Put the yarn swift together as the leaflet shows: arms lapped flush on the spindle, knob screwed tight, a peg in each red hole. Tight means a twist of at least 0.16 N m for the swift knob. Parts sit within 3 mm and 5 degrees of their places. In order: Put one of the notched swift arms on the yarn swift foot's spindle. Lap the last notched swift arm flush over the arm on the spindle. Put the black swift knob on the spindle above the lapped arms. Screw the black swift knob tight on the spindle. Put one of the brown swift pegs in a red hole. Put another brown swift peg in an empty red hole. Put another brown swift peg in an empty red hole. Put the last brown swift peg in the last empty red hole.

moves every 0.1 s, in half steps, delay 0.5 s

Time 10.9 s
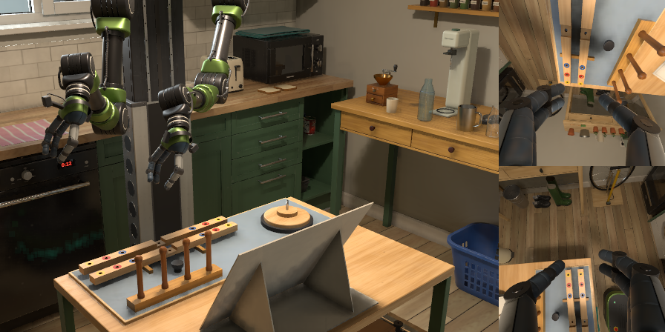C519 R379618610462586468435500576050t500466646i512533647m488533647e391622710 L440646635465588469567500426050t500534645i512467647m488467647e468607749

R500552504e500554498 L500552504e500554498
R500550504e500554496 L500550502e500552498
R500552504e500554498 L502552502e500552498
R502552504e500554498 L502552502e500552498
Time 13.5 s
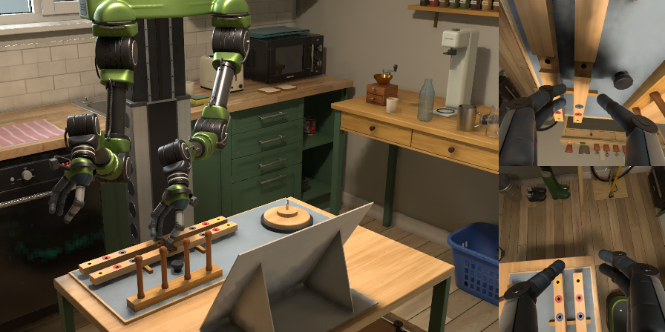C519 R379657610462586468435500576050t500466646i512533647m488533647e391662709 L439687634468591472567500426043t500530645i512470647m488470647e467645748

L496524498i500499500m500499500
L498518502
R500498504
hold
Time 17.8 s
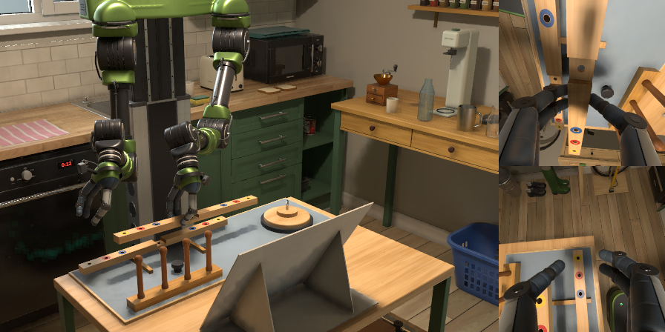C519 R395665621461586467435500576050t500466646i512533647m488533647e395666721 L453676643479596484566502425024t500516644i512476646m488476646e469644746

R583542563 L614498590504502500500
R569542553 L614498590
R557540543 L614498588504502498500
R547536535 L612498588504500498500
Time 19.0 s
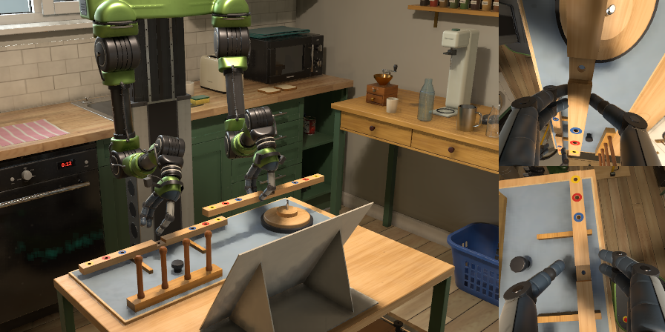C519 R431685647462587467435500576050t500466646i512533647m488533647e395670743 L509676686479597489564505424024t500516644i512476646m488476646e490664777

hold
L500502502
hold
hold
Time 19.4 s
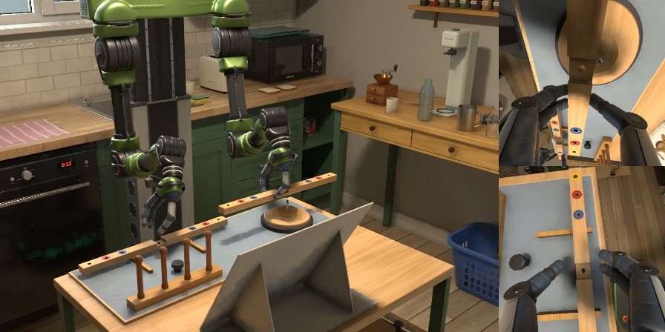C519 R432685647462587467435500576050t500466646i512533647m488533647e394670744 L519678693479597489564505423024t500516644i512476646m488476646e493666783

hold
hold
hold
hold
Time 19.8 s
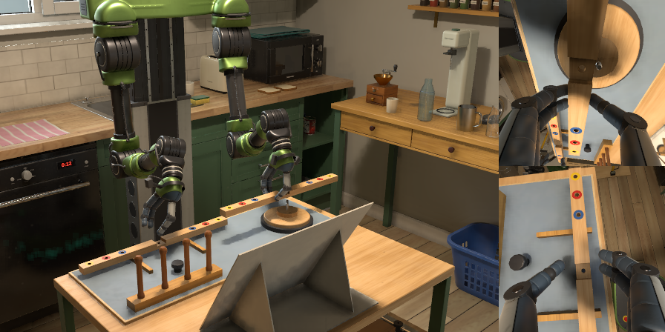C519 R432685647462587467435500576050t500466646i512533647m488533647e394670744 L520680694479597490564506423024t500517644i512476646m488476646e493666784

L498496500
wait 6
R492510496t500503500i500498500m500498500 L504498496
R486524490t500508498i500494499m500494499 L510498490500500498500
R478540484t500503499i500497499m500497499 L516496482
R478550482t500509498i500493499m500493499 L520496478
R480550484500500500500t500498501i500501501m500501501 L516498482500498498500
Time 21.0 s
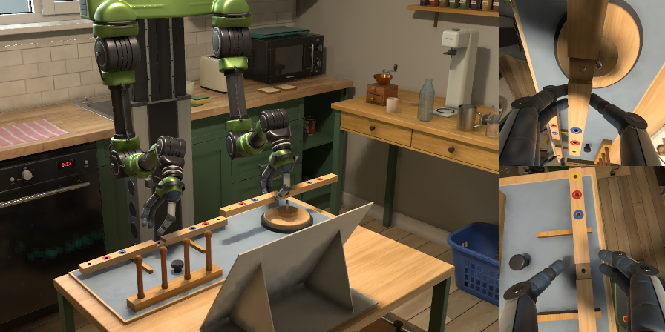C519 R432685647462587467435500576050t500466646i512533647m488533647e394670744 L520680693479597490564506423024t500517644i512476646m488476646e493666783

R484546488t500497501i500502501m500502501 L510502490
R488534494 L504504498
R492522498 L500504500500500498500t500476489i500526488
R496512500 L500506502
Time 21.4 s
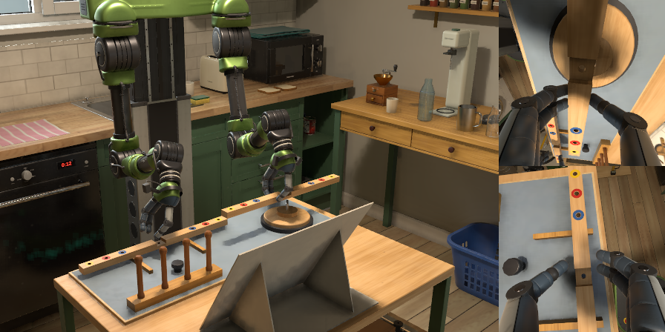C519 R429689645462587468435500576041t500471644i512529646m488529646e394670744 L521679691480597490564505423024t500517644i512476646m488476646e493665782

L498508502
L500510502
L500508502
hold
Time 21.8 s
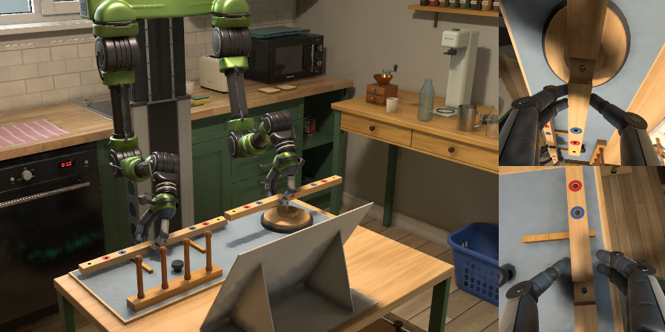C519 R427697643462587468435500576043t500470645i512530647m488530647e393670746 L523680689480598490564505424024t500517644i512476646m488476646e494665780

hold
hold
hold
hold
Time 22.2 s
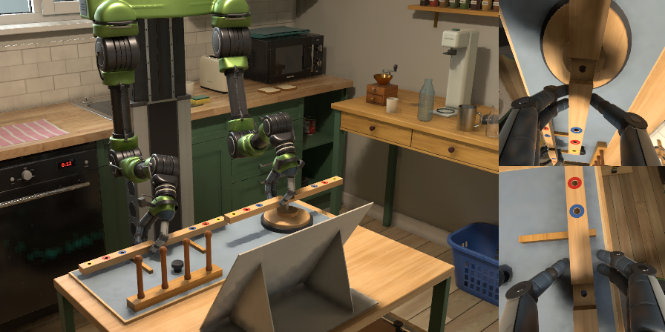C519 R427698643462587468435500576043t500469645i512530647m488530647e392670746 L523682689481598490564504424024t500517644i512477645m488477646e494665781

hold
Rt500505500i500495500m500495500 L498500502
L498502502498500498500
Ri500495500m500495500 L496504502
Rt500505500i500495500m500495500 L498506504496500498500
Ri500495500m500495500 L498506504
Rt500504500i500495500m500495500 L498508504
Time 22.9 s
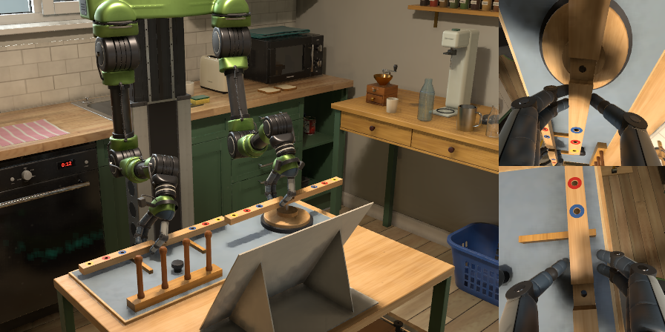C519 R427698643462587468435500576043t500469645i512530647m488530647e392670746 L523682689481598490564504424024t500517645i512477645m488477646e494665781

Rt500499500i500495500m500495500 L498506502
Rt500501500i500499500m500499500 L500506500
Rt500513496i500491497m500491497
Rt500525490i500483493m500483493
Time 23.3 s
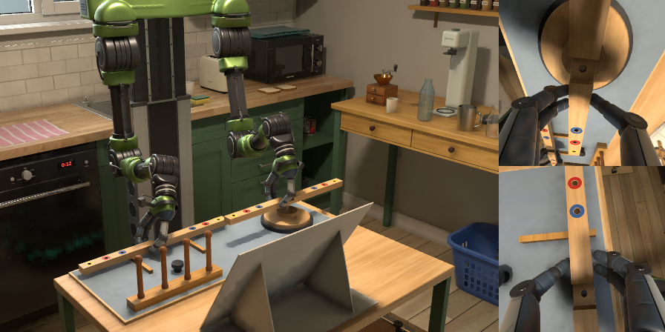C519 R427698643462587468435500576032t500475645i512524647m488524647e392670746 L523683689482598489564503424024t500518645i512477645m488477646e493665782

Rt500531484i500476489m500476489
hold
Ri500475490m500476490
R500496502t500528486
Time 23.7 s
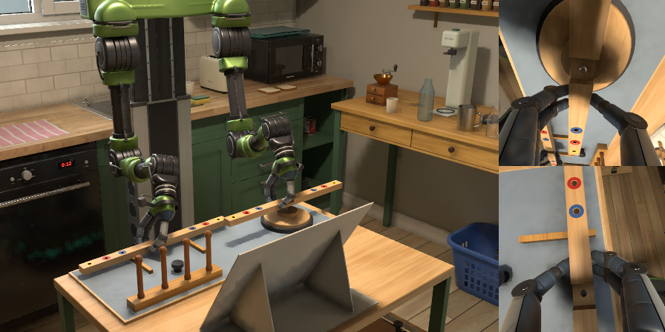C519 R427698643462587468435500576028t500476646i512521647m488521647e392670746 L523685689482598488564503424024t500518645i512477645m488477646e493666783

R500492502
R500486502
R500472502
R498458502
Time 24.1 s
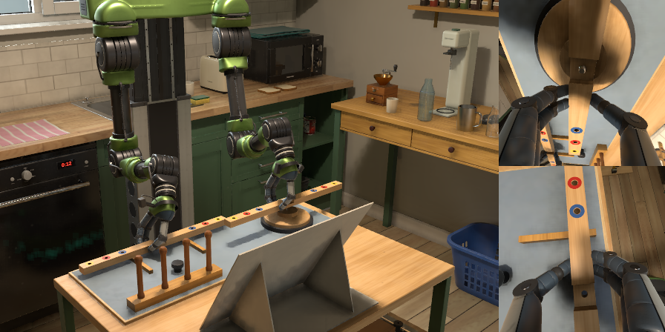C519 R427698643462587468435500576023t500479644i512520646m488520646e392670746 L523685689482598488565503424024t500518645i512477645m488477646e493666783

R498442502
R500430502
R500434502
R500448502
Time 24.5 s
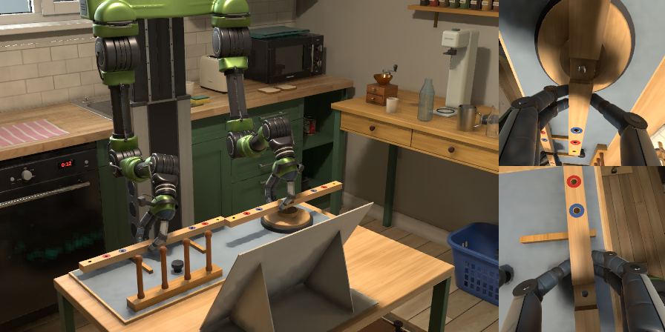C519 R427697643462587468435500576023t500480644i512520647m488520647e392670746 L523685689482598488565503424024t500518645i512477645m488477646e493666783

R498468502
Rt500528487i500475489m500475489
hold
hold
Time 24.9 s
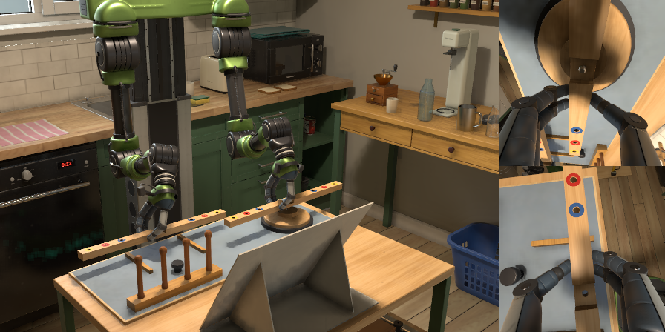C519 R427688643462587467435500576023t500480644i512520646m488520647e394670744 L523685689482598488565503424024t500518645i512477645m488477646e493666783

hold
L498504502
L498508502500500498500
L498516502
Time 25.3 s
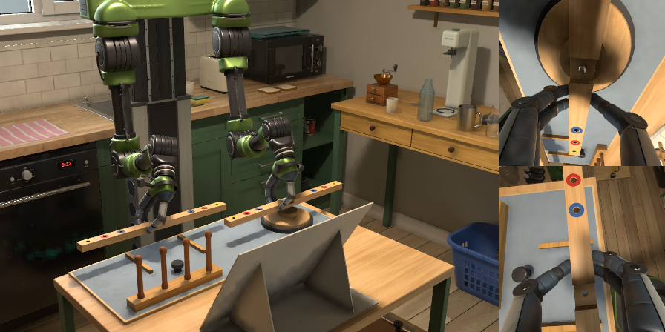C519 R427683643462587467435500576023t500480644i512520646m488520647e395670742 L523685689482598488565503424024t500518645i512477645m488477646e493666783

L498518502
L498516502
L498510502
L498506502
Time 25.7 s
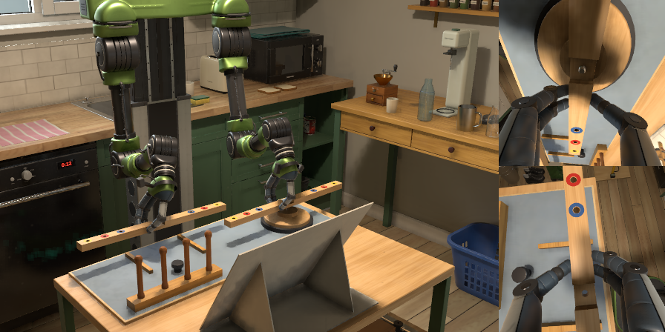C519 R427683643462587468435500576023t500480644i512520646m488520647e395670742 L523686689482598488565502424024t500518645i512477645m488477646e493666783

hold
hold
hold
R502492504500498494500 Lt500480492i500519492m500518494
